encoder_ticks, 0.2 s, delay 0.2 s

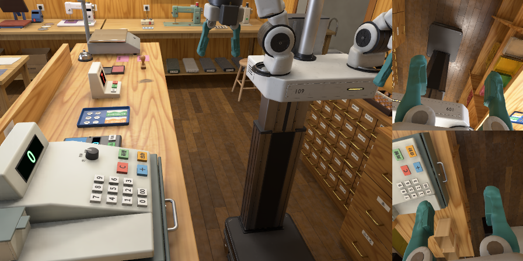R joints 98 19 71 91 159 -81 152, 360 -438 426, 0 -6 -100, -6 100 -6, 62. L joints 9 42 67 74 142 -87 -127, 460 -63 383, 0 0 -100, 0 -100 0, 72. Torso joints 905. Camera 998 -592 610, -85 15 -51, 15 99 3
3161,2263,2857,3087,3854,1122,3773,62,2149,2527,2807,2891,3663,1057,606,72,905

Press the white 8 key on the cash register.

3074,2314,2794,3110,3663,1247,3725,11,2150,2526,2808,2892,3663,1057,606,72,905
